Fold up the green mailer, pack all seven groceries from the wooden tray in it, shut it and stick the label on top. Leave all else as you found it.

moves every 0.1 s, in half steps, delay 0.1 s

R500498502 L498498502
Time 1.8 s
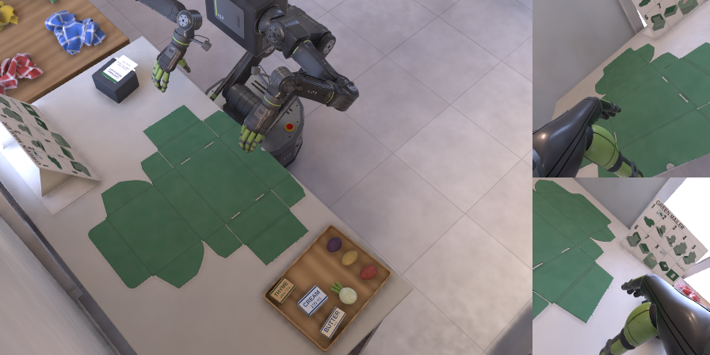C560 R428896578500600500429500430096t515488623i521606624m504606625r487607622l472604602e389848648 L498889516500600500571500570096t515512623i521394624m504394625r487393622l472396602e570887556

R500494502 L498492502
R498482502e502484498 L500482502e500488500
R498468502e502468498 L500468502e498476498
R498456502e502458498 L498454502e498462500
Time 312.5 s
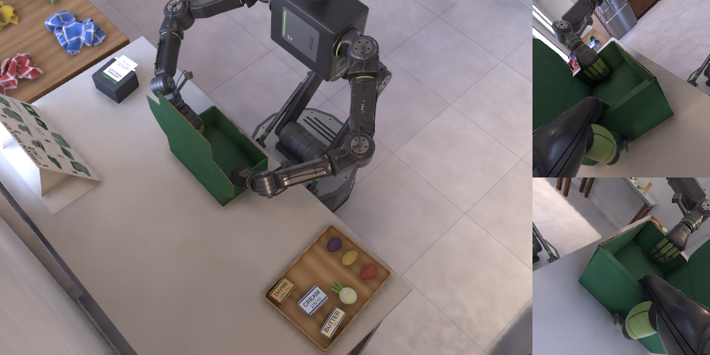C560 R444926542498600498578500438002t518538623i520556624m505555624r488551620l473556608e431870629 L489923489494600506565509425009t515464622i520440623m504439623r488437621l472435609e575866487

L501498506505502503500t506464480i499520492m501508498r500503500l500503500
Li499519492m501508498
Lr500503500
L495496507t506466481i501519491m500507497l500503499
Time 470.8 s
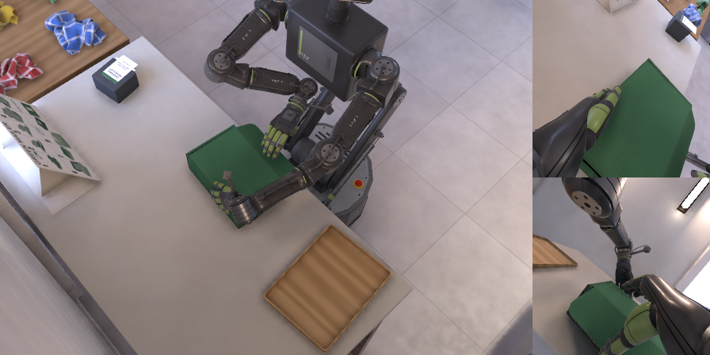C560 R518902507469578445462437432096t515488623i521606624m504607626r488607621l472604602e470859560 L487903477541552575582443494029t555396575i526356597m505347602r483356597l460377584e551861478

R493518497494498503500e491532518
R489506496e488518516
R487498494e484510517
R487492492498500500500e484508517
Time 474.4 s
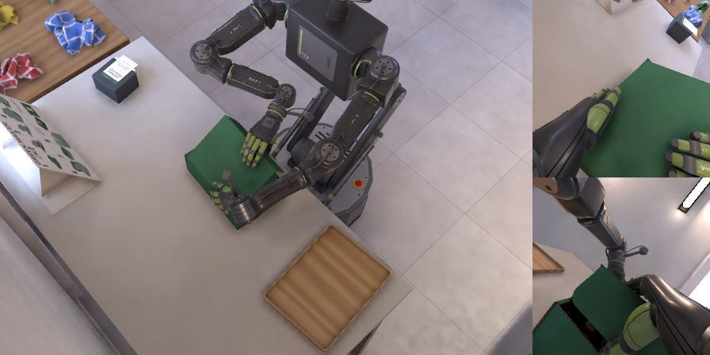C560 R501893494471578444463437431096t516489623i521606624m504607626r488607621l472604602e457863575 L486903476540552575582444495029t555396575i527356597m505347602r482356597l460378585e550860479

R491496495502500500500t498505501i500497501m500496500r500496500l500498501 Li501506506
R496498499
R499500504502500500500t499508503i500494502m500496500r500495500l500497502
R501504506t500507502i500497501m500501500r500494500l500497502
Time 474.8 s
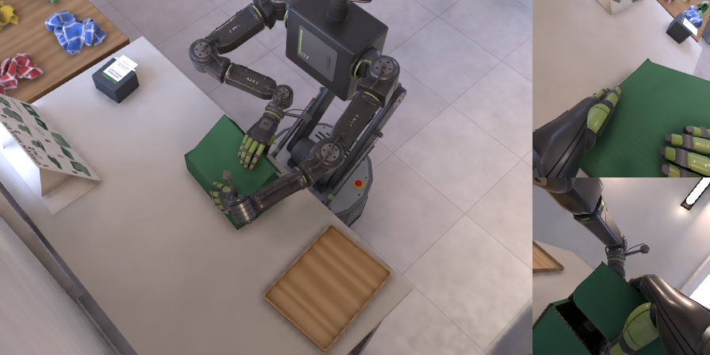C560 R499893493471579446463439430096t515491623i521604625m504604626r488604622l472602603e457862575 L486903476540553575583444495029t555396575i527357597m505347602r483356597l460378585e551860478

R501504506502500500500t500504501m500496500r500496500l500499501
R501504504504500499500t500507501i500494502m500499500r500496500l500497502
R501504504504500497500t500521502i499486503m500495500
R501504504504500497500t500539500i499476504m500491500
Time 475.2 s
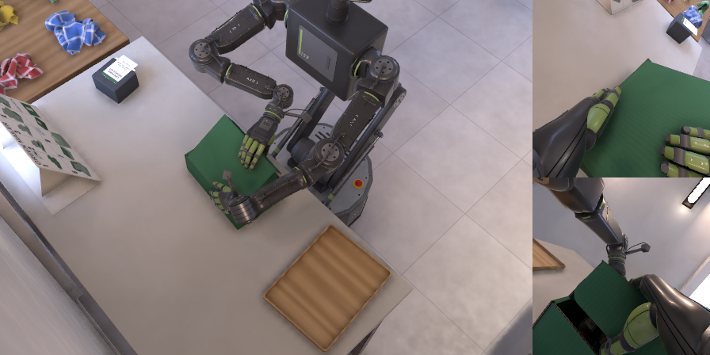C560 R500894494472580447462440429095t516493624i521605624m504602625r488598621l472600605e457862575 L486903476540552575583444495029t555396575i527357597m505347602r482356597l460378586e551860478

R501504504506500497500t500549497i499470504m500487501
Rt499540497i500470504m500486501
Rt498526493i500470497m500482499r500494500l500495502 Ll500499499
Rt499514493i500475494m500483497r500482500l500483503
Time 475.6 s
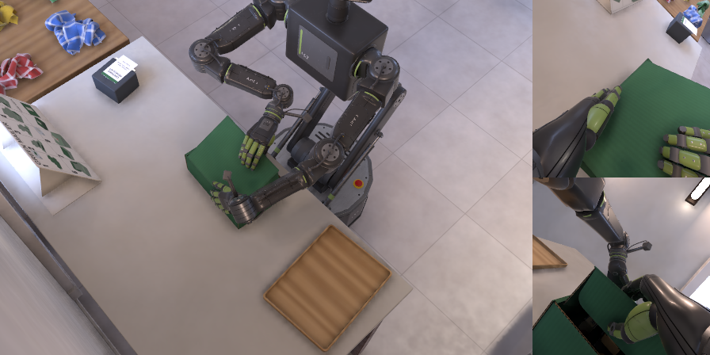C560 R500895494473581449461442428047t517528625i521589628m504591626r488597621l472598606e456863576 L486903476540552575582444495029t555396575i527358598m505347602r482356597l460378586e551860478

Rt498504496i500483495m500488498r500479500l500480503 Li500504505
R500500502t500498500i500492498m500496500r500483500l500484501 Li500501502
Rt500493502i499497500m500502501 Li500501502
Rt500494501i499498500 Li499502502
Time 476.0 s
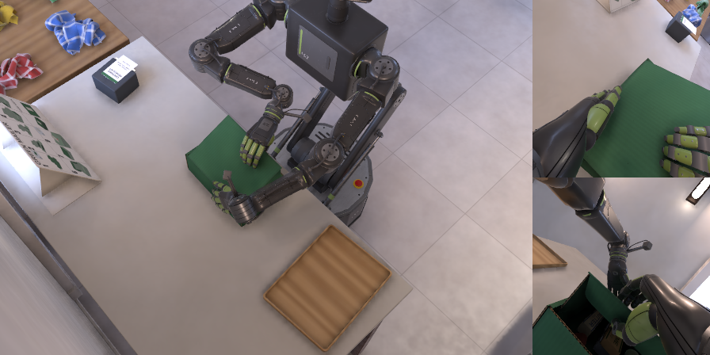C560 R500895494473582449461442428031t515530622i522576625m504575624r488577622l472578609e456863576 L487903477541552575582443494027t555396575i527361602m505347602r482356597l460377585e551860479

Rt500496500i500499500m500503500 Li499501501
Rt499498500i500499500 Li499500499
Rt498499500i500499500
Ri500499500
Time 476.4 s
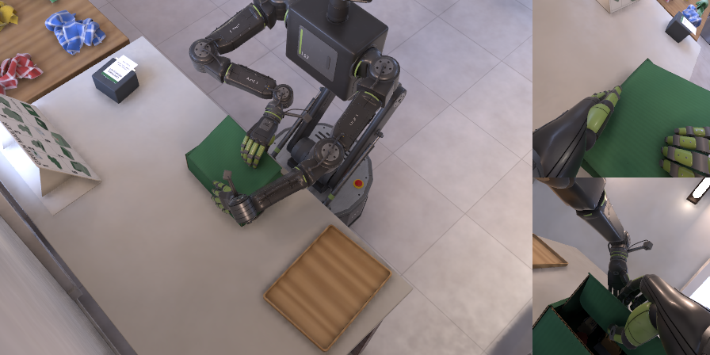C560 R500895494473582450461443428042t516520624i521577625m504578625r488574622l472576609e457863576 L487903477541552575582444494027t555396575i527361602m505347602r482356597l460377585e550860479

Rt498500500i501500500m500501501 Li500498498
Li500497496
hold
Li500498498
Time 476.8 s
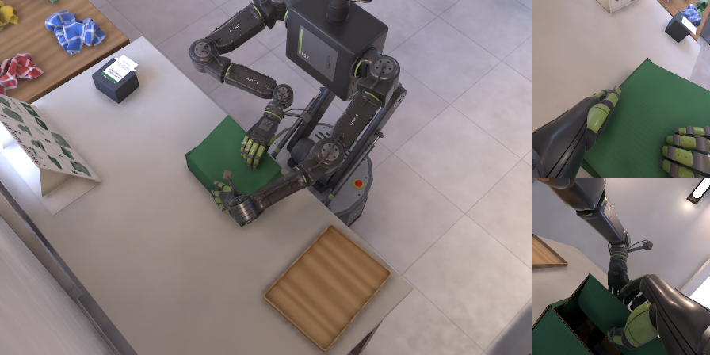C560 R500895494473582450461443428046t516518624i522578625m504580625r488574622l472576609e457863576 L487903477541552575582443494028t555396575i526359599m505347602r482356597l460377585e550860479

Ri499500500
Rt499501500
hold
hold
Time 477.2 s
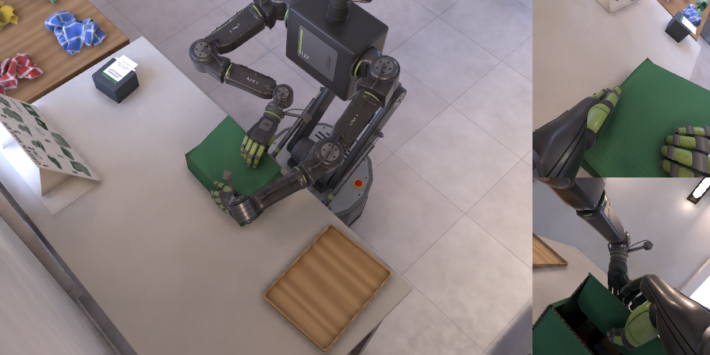C560 R500895494473582450461443428047t516517624i521578625m504580626r488574622l472576609e457863576 L487903477541552575582443494029t555396575i527357597m505347602r482356597l460377585e550860479

hold
R503500504502500500500
R505502505
R507504509506500497500
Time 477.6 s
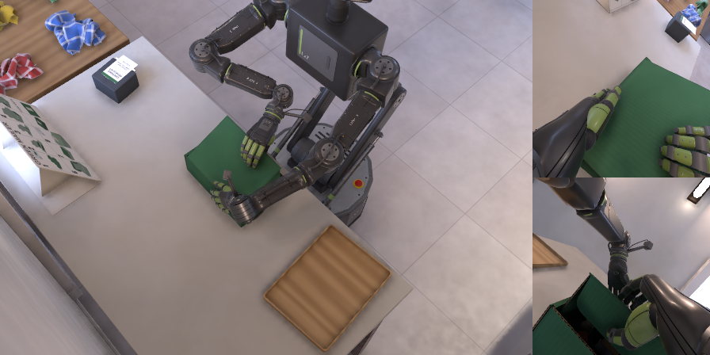C560 R500895494473582450461443428048t516516625i521579625m504580626r488574622l472576609e457863575 L487903477541552575582443494029t555396575i527357597m505347602r482356597l460377585e550860479

R510506511507498495500
R512504510509498495500
R512504510511500494500
R511502508513500494500e503492491
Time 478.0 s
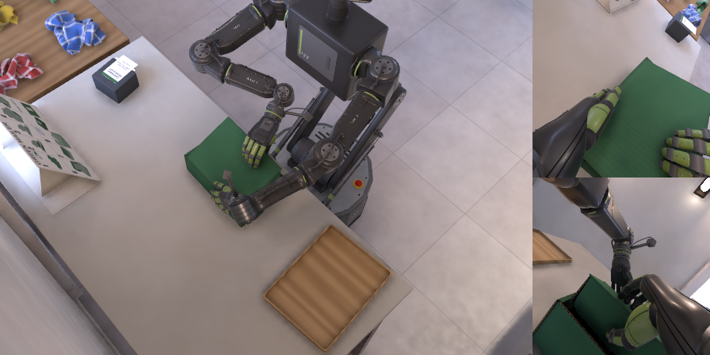C560 R502896496476586454459448425051t516515625i521581626m504580626r488574622l472576609e457863575 L487903477541552575582443494029t555396575i527357597m505347602r482356597l460377585e550860479

R511504506513500494500e501490494
R509502507513500492500
R509500507513500492500
R507502507511500494500
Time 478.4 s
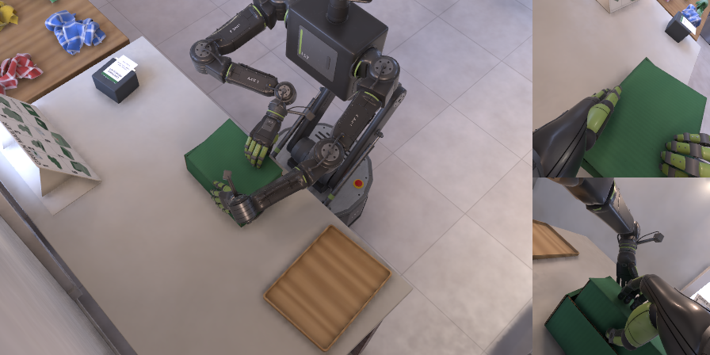C560 R504897497480591463457458420051t516515625i521581625m504581626r488574622l472576609e458862574 L487902477541552575582443494029t555396575i527357597m505347602r483356597l460377585e550860479

R505498505508500497500
Rt500493500i500503500m500502500r500510500l500510500
Rt500481500i500517500m500516499r500518501l500520498
Rt500480500i501521499m500520499r500519501l500520497
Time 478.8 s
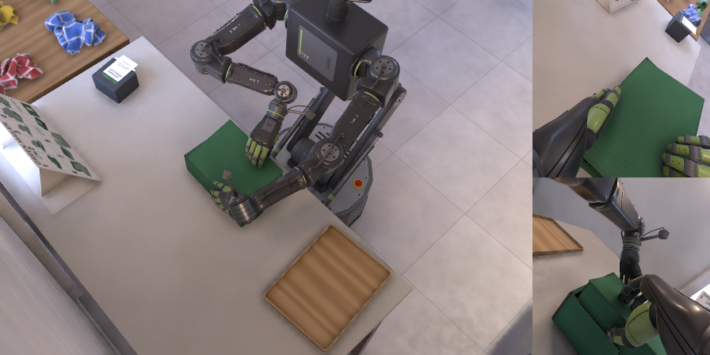C560 R505898498483593468455464418048t515517624i521580625m504581626r488575622l472578609e458861573 L487903477541552575582443494029t555396575i527357597m505347602r482356597l460377585e550860479

Rm500514499r500515499
R500498502i500504500m500504500
Ri500497500m500498500 L503494504
R499500504502500500500r500501500 L502480502
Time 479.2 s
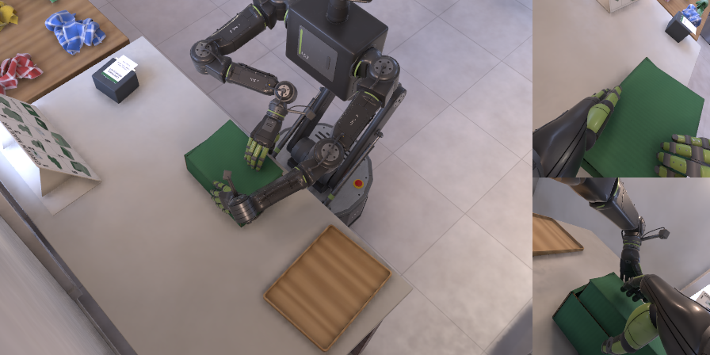C560 R505898498483593468456464418087t515497624i521600625m504599625r488596622l472597606e458861573 L487903477541552575582443494029t555396575i527357597m505347602r482356597l460377585e550860479

R499504506i500498500 L504460497
R498506510502500498500 L505442493
R496508513504500497500 L508432489502498498500
R498508510505500495500 L510438488507490495500
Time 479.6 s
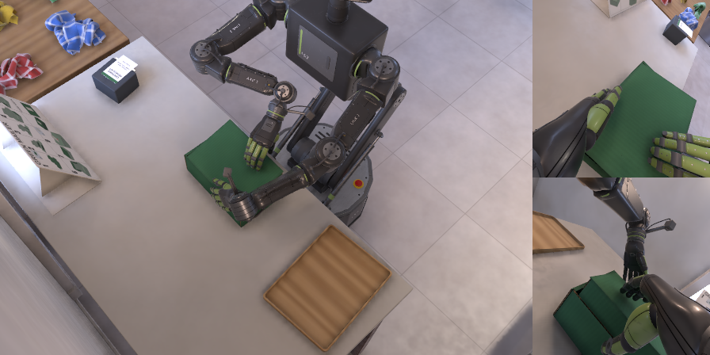C560 R505899499483594470455465417085t515497624i521597625m504597625r488597622l472597606e458862574 L487895475541552575582443494029t555396575i527357597m505347602r482356597l460377585e551857478

R502508510509498495500 L513452490513482492500
R503512508511500494500 L517468489515478490500
R505512505513500494500i499498501 L517478489516476487500
R505512503513500492500 L517484491518474487500
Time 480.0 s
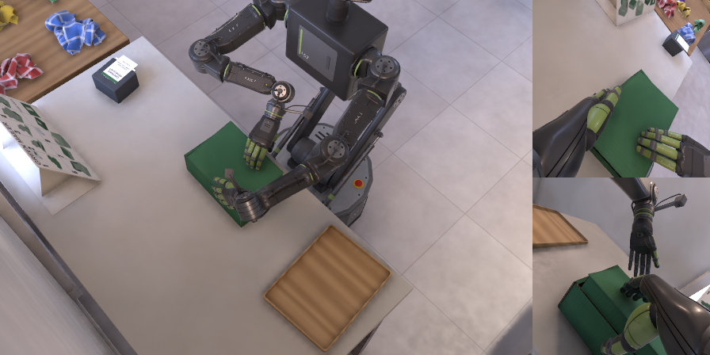C560 R505901501487596475454472415086t515497624i521598625m504597625r488597622l472597606e457863575 L489885472534544583580439499029t555396575i527357597m505347602r483356597l460377585e553853476

R505510503513500492500i500497501m500498501 L515484492516474487500
R505512503513500492500i500497500 L513482490516474487500
R505512503513500492500m500497501e501496496 L513480490516474487500
R500510502511500494500 L515482490519474489500e534504483
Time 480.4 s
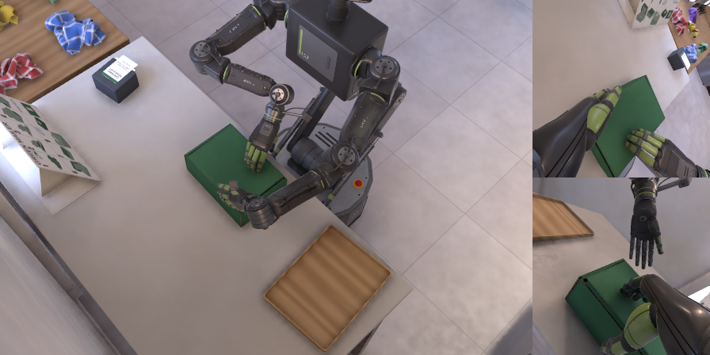C560 R506904502492599485453483413085t515497624i521596626m504598625r488597622l472597606e457863575 L492881470521530593573432506029t555396575i527357597m505347602r483356597l460377585e560856472

R500506502508500497500i500501500m500496500 L515482492517474489500e538504482
Ri500502500 L515480492516476487500e539508488
L515484494516476487500e539512488
R499500504m501497500 L515484492518474487500
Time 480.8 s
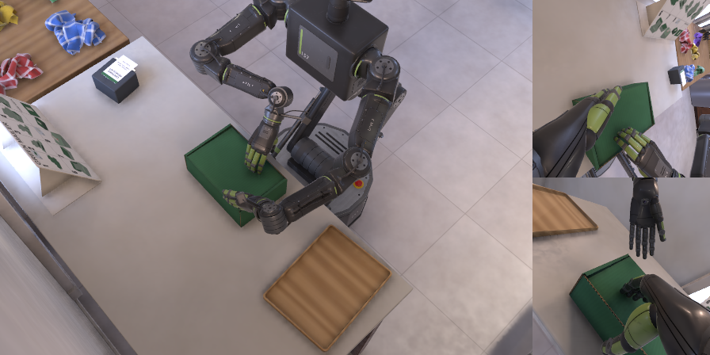C560 R506906502495599490453489413084t515497624i521596626m504597625r488597622l472597606e458862574 L494877468504517599565425510029t555396575i527357597m505347602r483356597l460377585e569857468

L513480492519474489500
L513482492516474487500
Rm500498501 L515482494516474487500
L515482494517474489500
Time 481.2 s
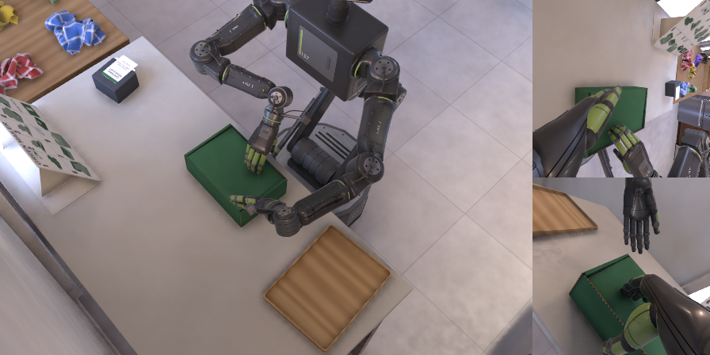C560 R506906502495599490453489413084t515497624i521597626m504596625r488597622l472597606e458863574 L496873465486504599555418511029t555396575i527357597m505347602r483356597l460377585e578860466

Rm500499501 L515482494517476489500
L513482494516476487500
L511482494516474487500
L513482494516474487500
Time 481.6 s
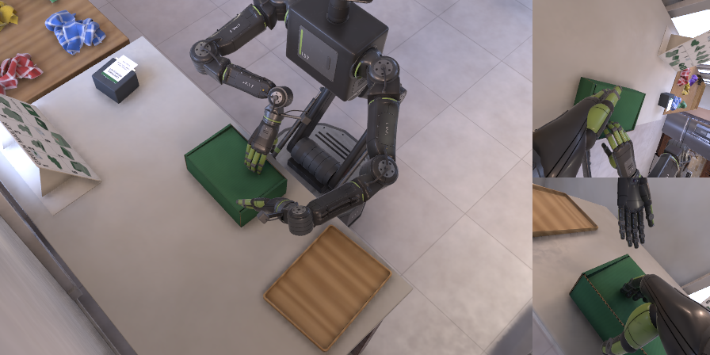C560 R506906502495599490453489413084t515497624i521597626m504596626r488597622l472597606e458863574 L499869463467494594546412510029t555396575i527357597m505347602r483356597l460377585e588861465

L515482494517474489500
Rm499500500 L515480494517474489500
L514482496518476487500
L514480496518476487500
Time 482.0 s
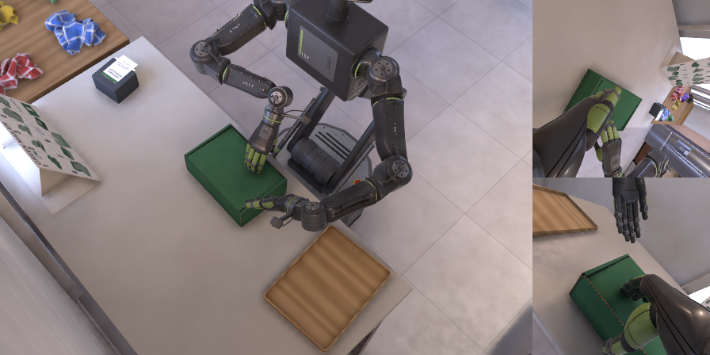C560 R506906502495599490453489413084t515497624i521597626m504596626r488597622l472597606e457863574 L501865461449486585536407507029t555396575i527357597m505347602r483356597l460377585e599861464

L514480496516474487500e543486501
Rm501500500 L514478496516474487500e543484501
L514478496517476489500e537486502
L512480496517476489500
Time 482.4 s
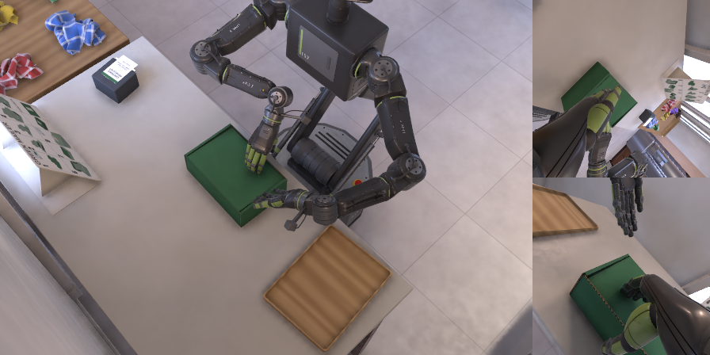C560 R506906502495599490453489413084t515497624i521597626m504596625r488597622l472597606e457863574 L503861459432481571526404500029t555396575i527357597m505347602r483356597l460377585e608859465

L511480494515476490500
Rm500501501 L510486496513480490500
L508490499509486493500
hold
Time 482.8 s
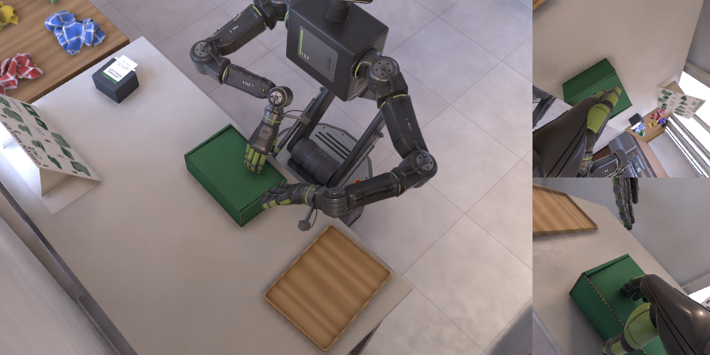C560 R506906502495599490453489413084t515497624i521597626m504596625r488597622l472597606e457863574 L505858457420480556520402493029t555396575i527357597m505347602r483356597l460377585e615856466

L500498502
hold
Rm499501500
hold
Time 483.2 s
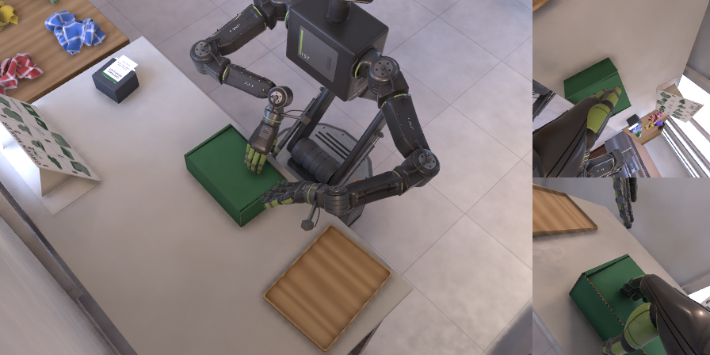C560 R506906502495599490453489413084t515497624i521597626m504596625r488597622l472597606e457863574 L506857456418480553518402491029t555396575i527357597m505347602r483356597l460377585e616856466

hold
hold
Rm500502500 L498498502
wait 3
R494474501 L503500506492504503500
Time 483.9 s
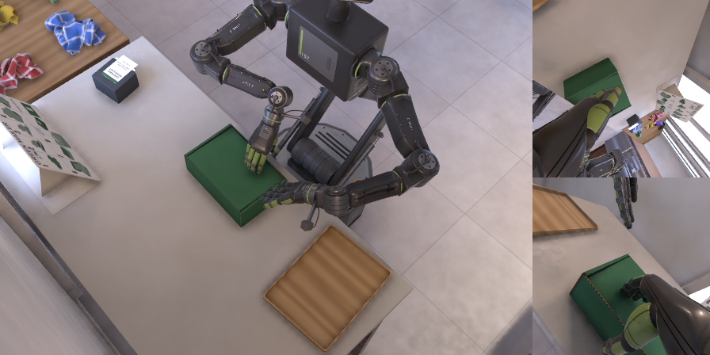C560 R506906502495599490453489413084t515497624i521597626m504596625r488597622l472597606e457863574 L505858456418480553518402491029t555396575i527357597m505347602r483356597l460377585e615856466

R484448500500500500500t500501500m500501500r500499500l500499500 L505502509485510508500
R465434508493500505500t500506501i500498500m500497500 L510506513480516513500
R445436521487502510500t501515501i500493501m500495500r500496500l500498501 L512506514476520514500
R429458537480504513500t500506500i500498500m500499500r500497500e458480565 L514506514474520514500
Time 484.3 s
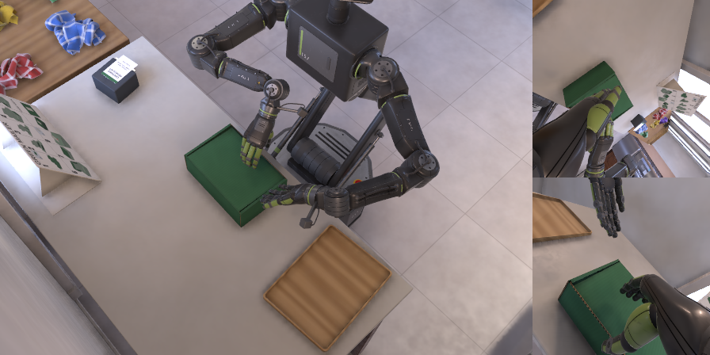C560 R500896503492599487453485413081t515500625i521595626m504596625r488596622l473594607e455858576 L507859458424481563525403501029t555396575i527357597m505347602r483356597l460377585e616857466

R421482549472504516500t501517500i500491501m500495500r500495500l500499500e457496586 L512506514472520516500
R417496551471504519500t499496499i500499499m500497500r500497500e458510598 L512508514472520516500
R417498549471506519500t500505500i500498500m500496500r500496500l500497501e467516600 L513506516474520514500
R419500549471506521500t500516498i500492500m500493500r500497500e476518603 L512508514474520514500
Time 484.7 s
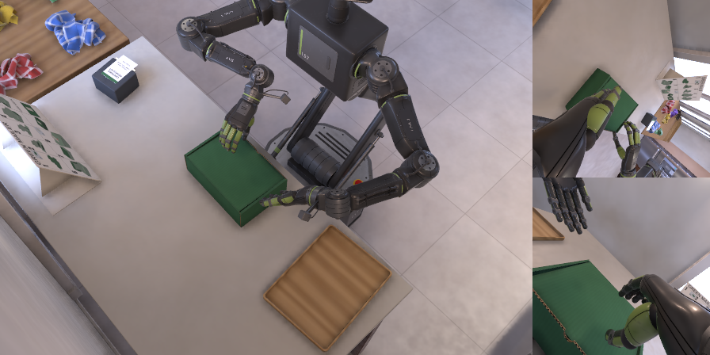C560 R483892511480593469453463420064t515510625i521589626m504591625r488591622l473592608e446857594 L510861461437488576537408516029t555396575i527357597m505347602r483356597l460377585e616858466

R421498549471506521500t500499500i500497500m500495500r500495500l500496501e482518606 L514504514472520516500
R423504554471504519500e491522613 L514508514474520514500
R427510564471504519500t500488500i500502499m500499500e500524619 L514508514474520514500
R435518575473506518500t500495499i500500499m500499500l500499500e511522622 L512504514474520516500
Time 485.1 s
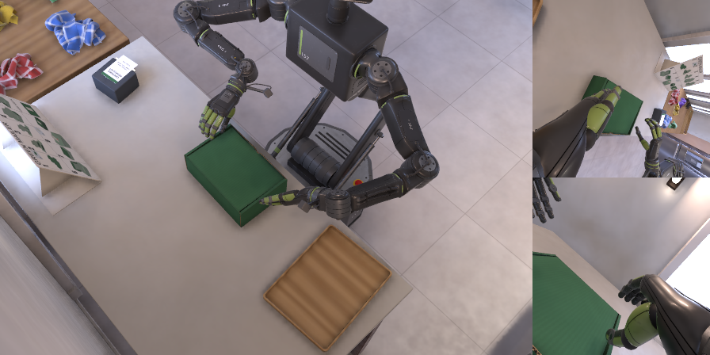C560 R465892521466580450458440432060t515511625i521586626m504586625r488587622l473588609e441861617 L514864464450498586550417527029t555396575i527357597m505347602r483356597l460377585e617859467

R442526582473506518500t500502500i500496500m500495500r500495500l500494500e523520620 L513506516474520516500
R448530585473504518500t500504500i500495500m500495500e530516613 L513506516472520514500
R451534587473504518500t500505500i500495500m500495500r500495500l500494500e534508600 L514508514472520514500
R451534589473506518500t500504500i500495500m500495500r500495500l500496500e533502584 L514506514474520514500
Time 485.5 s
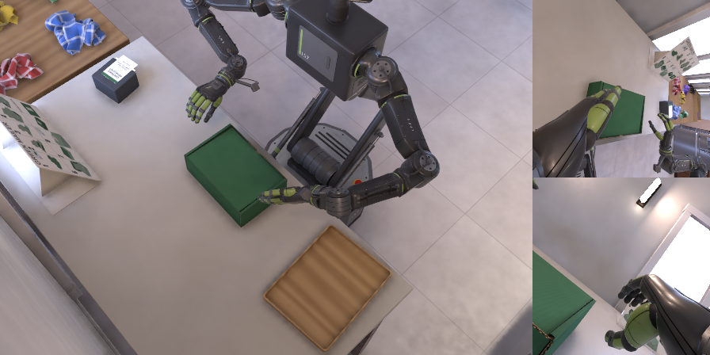C560 R452897538454563437465422448055t515511625i521582625m504582625r488582622l473582609e445865643 L517866467463511592563430534029t555396575i527357597m505347602r483356597l460377585e617860467

R451534589473506518500t500504500i500495500m500495500r500495500l500494500 L514504514474520516500
R453534586473504518500t500504500i500495500m500495500r500495500 L515508516474520514500
R456530582474504518500t500504500i500495500m500495500r500495500l500496500 L515506516474520514500
R465522564480502515500t500504500i500496500m500496500r500496500 L515506516474520516500
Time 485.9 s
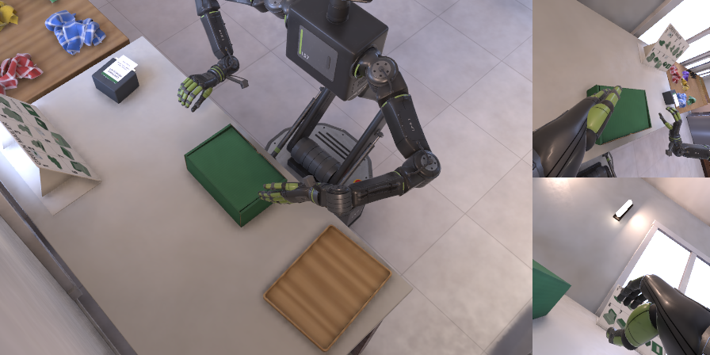C560 R441904557444542429475409466045t515516625i521576625m504576625r488577622l473576609e452865659 L521868470475526593575445536029t555396575i527357597m505347602r483356597l460377585e618860467

R476514542487502510500t500504500 L512504514474520516500
R489506520493502505500t500504500i500498500 L510502513479516511500
Rt500512498i500494499m500496499 L507502509487510506500
R500498500500500500500t500501500i501500500m500500499
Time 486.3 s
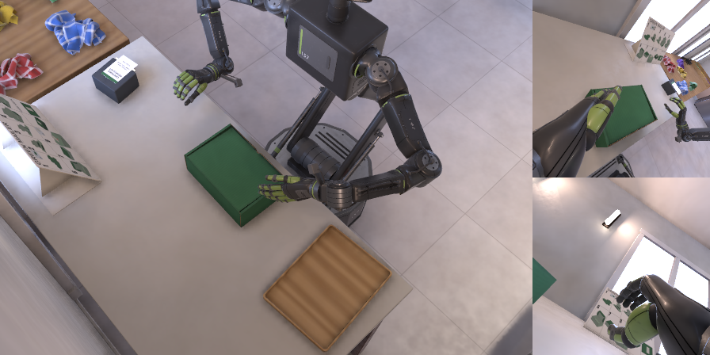C560 R436907565441532426480405475037t515521625i521572625m504573625r488573622l473575609e454866662 L523870473484540590585458533029t555396575i527357597m505347602r483356597l460377585e619861468

Ri500501500m500501500 L502498502498502502500
hold
L500498502500500500500
hold
B499494500
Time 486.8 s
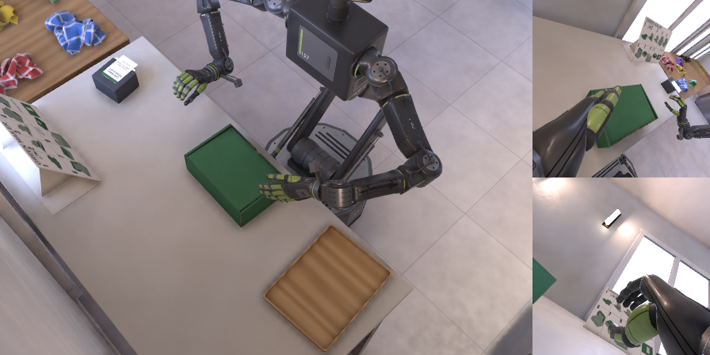C560 R436907564441533426480405474036t515521625i521572625m504573625r488573622l473575609e454865662 L523870473485541590586460533029t555396575i527357597m505347602r483356597l460377585e619861468

L502498502 B499484500
B498473500
B497463500
B496454500
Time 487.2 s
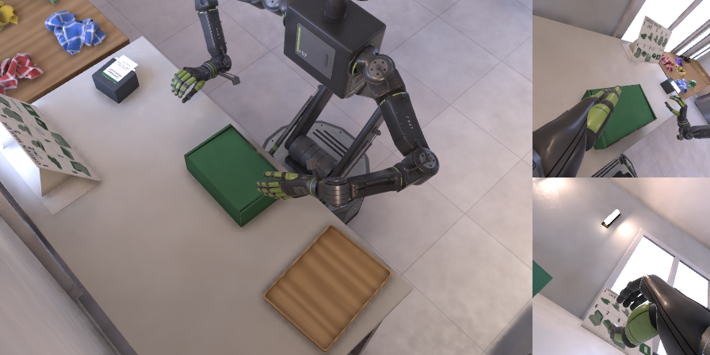C560 R433906568441533426480405474036t515521625i521572625m504573625r488573622l473575609e450865667 L520871477485541590586460533029t555396575i527357597m505347602r483356597l460377585e615861472

B495447500
B495441500
B494438500
B494437500
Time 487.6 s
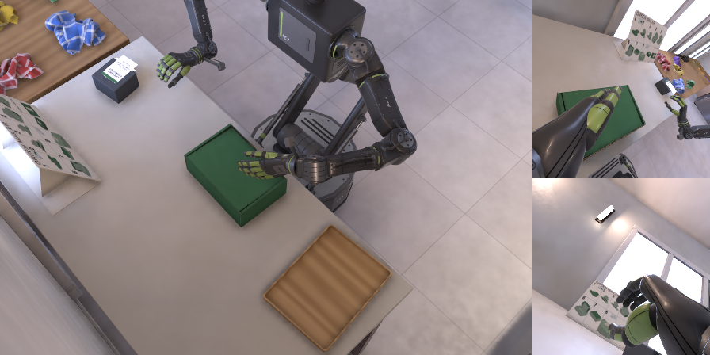C560 R418907587441533426480405474036t515521625i521572625m504573625r488573622l473575609e436865684 L505870495485541590586460533029t555396575i527357597m505347602r483356597l460377585e601861490

B494438499
B495441500
B496446500
B496452500
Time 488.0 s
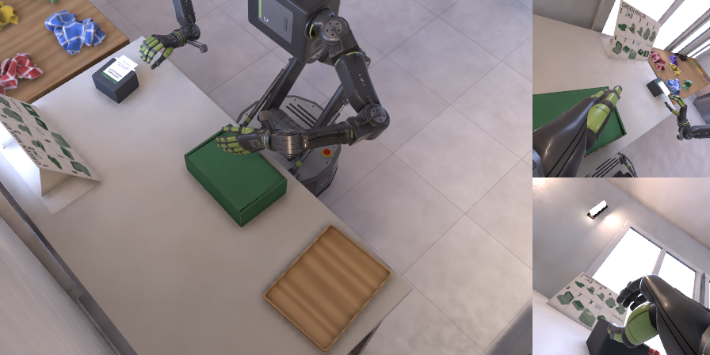C560 R401907608441533426480405474036t515521625i521572625m504573625r488573622l473575609e419865705 L488870517485541590585460533029t555396575i527357597m505347602r483356597l460377585e584861511

B496461500
B497471500
B498482500
hold
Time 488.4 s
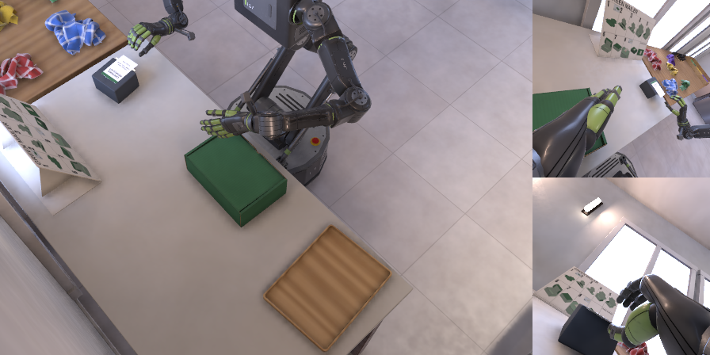C560 R390907622441533426480405475036t515521625i521572625m504573625r488573622l473575609e408866719 L477870531485541590585460533029t555396575i527357597m505347602r483356597l460377585e573861524

hold
hold
hold
R499500504
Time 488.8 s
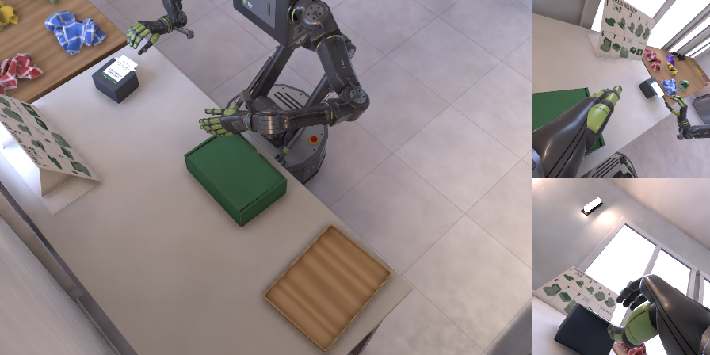C560 R390906622441533426480405474036t515521625i521572625m504573625r488573622l473575609e407866720 L477870531485541590586460533029t555396575i527357597m505347602r483356597l460377585e572861526

hold
hold
hold
hold
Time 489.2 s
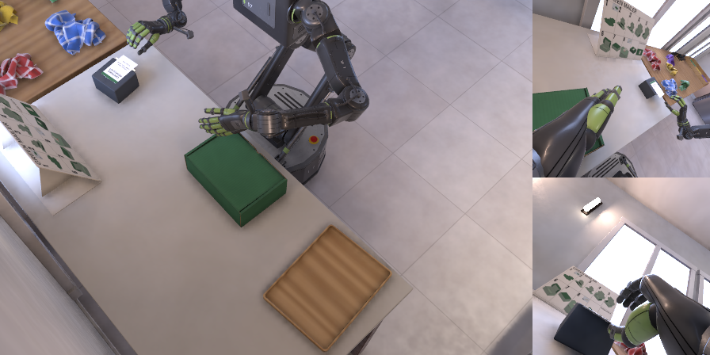C560 R389907623441533426480405474036t515521625i521572625m504573625r488573622l473575609e407866720 L476870531485541590586460533029t555396575i527357597m505347602r483356597l460377585e572861526

R497502496
R495506491
R492508485
R491510483
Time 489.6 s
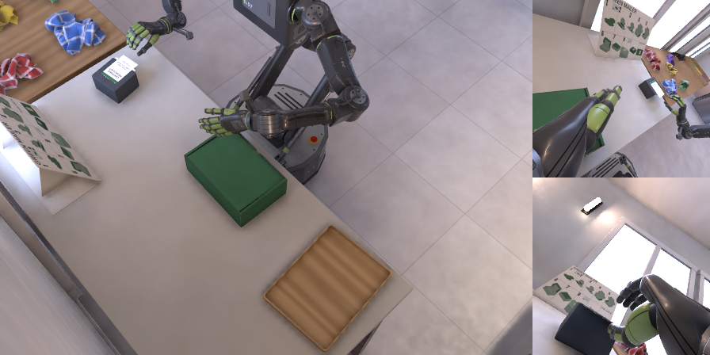C560 R389907622441533426480405474036t515521625i521572625m504573625r488573622l473575609e407866719 L476870531485541590586460533029t555396575i527357597m505347602r483356597l460377585e572861526

R489512481
R487512482t500502500r500499500l500499500
R487508482t500501500i500499500m500499500
R487504480t500501500i501500500m500499500r500498500l500498500
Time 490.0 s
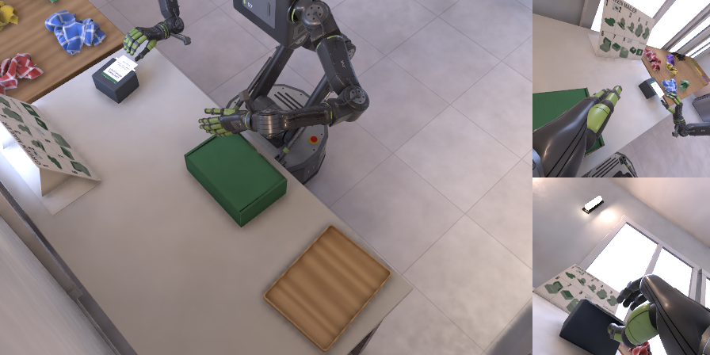C560 R386910617441533426480405474036t515521625i521572625m504573625r488573622l472575609e405869715 L476870531485541590586460533029t555396575i527357597m505347602r483356597l460377585e572861526

R485502480t500505499i500498500m500498500
R487500482t500501500i500501500m499500500r500498500l500498500
R490498487t500505499i500498500m500499500
R493496493t500499500i500501500
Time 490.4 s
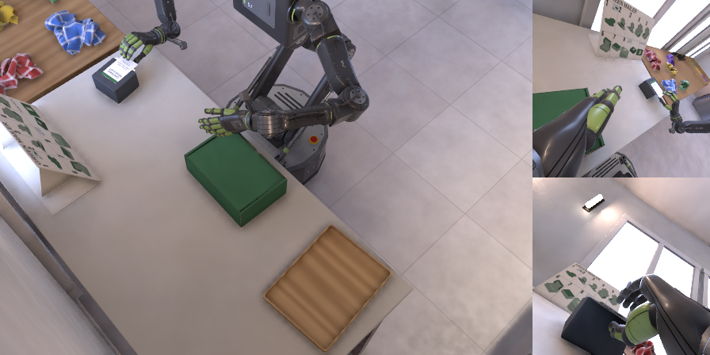C560 R383911613441533426480405474031t516525624i521571625m504571625r488571622l472573609e404871712 L476870531485541590586460533029t555396575i527357597m505347602r483356597l460377585e572861526

R497496496t500504499i500497500m500498500
Rt499498500i500499500m500499500
hold
Rt500502501i500496500m500495500r500495500l500495500
